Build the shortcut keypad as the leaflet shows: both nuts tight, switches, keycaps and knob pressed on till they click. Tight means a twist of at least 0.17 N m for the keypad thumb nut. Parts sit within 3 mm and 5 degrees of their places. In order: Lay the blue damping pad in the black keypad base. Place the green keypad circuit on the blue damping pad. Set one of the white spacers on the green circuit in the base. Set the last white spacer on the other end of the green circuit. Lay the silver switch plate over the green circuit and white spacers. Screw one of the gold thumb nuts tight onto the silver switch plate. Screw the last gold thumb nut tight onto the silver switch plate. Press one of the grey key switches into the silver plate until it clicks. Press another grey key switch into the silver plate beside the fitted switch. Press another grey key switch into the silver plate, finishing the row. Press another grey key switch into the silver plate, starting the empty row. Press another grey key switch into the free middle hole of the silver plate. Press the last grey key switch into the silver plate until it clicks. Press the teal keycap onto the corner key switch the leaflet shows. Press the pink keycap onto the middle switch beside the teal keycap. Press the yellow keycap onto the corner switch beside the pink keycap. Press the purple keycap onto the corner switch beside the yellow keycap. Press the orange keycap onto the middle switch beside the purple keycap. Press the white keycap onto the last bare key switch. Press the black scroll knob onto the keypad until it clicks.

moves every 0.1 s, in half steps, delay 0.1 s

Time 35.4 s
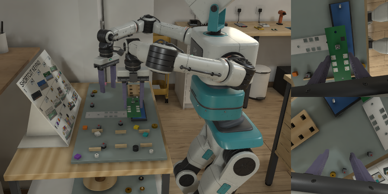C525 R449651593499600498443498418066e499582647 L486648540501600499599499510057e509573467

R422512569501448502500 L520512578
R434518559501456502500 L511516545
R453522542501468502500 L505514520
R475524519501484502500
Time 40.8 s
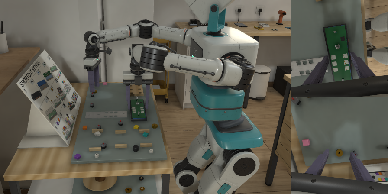C525 R431658609498600499481498402066e497589644 L490658555501600500600499509066e504578483

L500462500
L501450497
L504462480
L508482457
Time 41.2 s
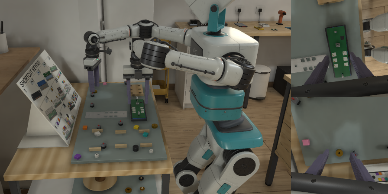C525 R431658609498600499481498402066e497589644 L490650554501600500600499509066e505574482

L514498425e521488431
L519504401
L520506387
L521510383
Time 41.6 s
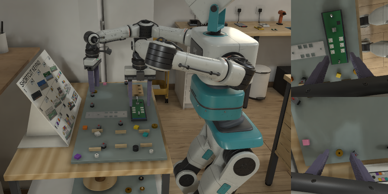C525 R431658609498600499481498402066e497589644 L492648542500600500600500509066e510572467

L523512382
L521512383
L521512383e577516410
L521512383e586516417
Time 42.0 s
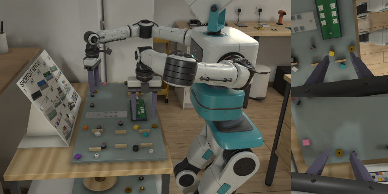C525 R431658609498600499481498402066e497589644 L497650516500600501600500509066e523575443

L522512385
L520514387
L517516401
L515520421
